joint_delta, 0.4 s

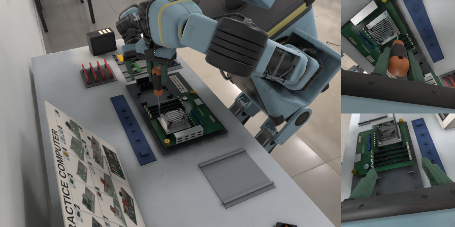R joints 79 65 -49 129 -69 56 -41, 397 -137 130, 0 82 -57, 100 1 0, 90. L joints 153 18 -101 108 119 -81 129, 406 25 214, 0 0 -100, 70 -71 0, 31. Torso joints 356. Base. Camera 659 735 732, -29 -69 -66, -92 40 -2

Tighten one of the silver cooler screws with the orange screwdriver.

L496499497504495505504469 B500500500
